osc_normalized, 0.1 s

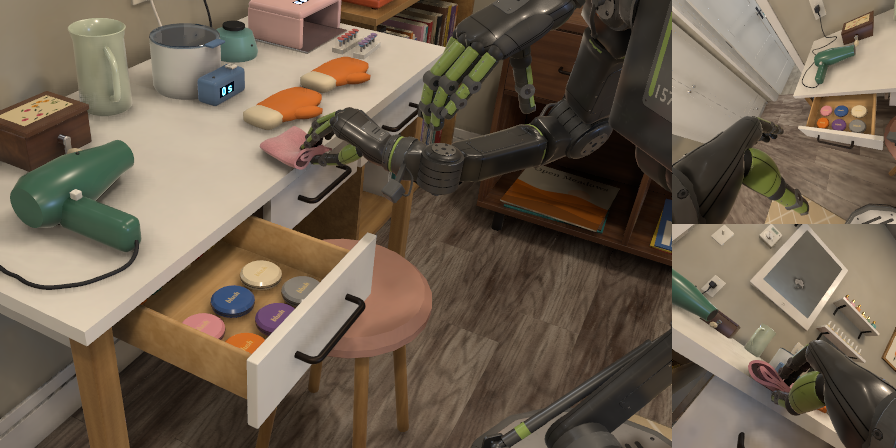R 430 -444 136, 57 -59 -57, 41 -39 82, 8, tips 15 29 126, 22 53 126, 4 52 127, -13 49 122, -27 49 110. L 358 -50 385, 0 0 -100, -100 0 0, 96, tips 15 12 123, 21 -106 124, 4 -106 125, -13 -107 122, -28 -104 102. Camera 728 600 706, -26 -79 -55, -96 28 5

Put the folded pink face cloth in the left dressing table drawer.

[0.000, 0.000, 0.000, 0.000, 0.000, 0.000, 0.99, 0.000, 0.000, 0.000, 0.000, 0.000, 0.000, 0.000, 0.000, 0.000, 0.000, 0.000, 0.000, 0.000, 0.000, 0.000, 0.000, 0.000, 0.000, 0.000, 0.000, 0.000, -1.00, 0.000, 0.000, 0.000, 0.000, 0.000, 0.000, 0.000, 0.000, 0.000, 0.000, 0.000, 0.000, 0.000, 0.000, 0.000]
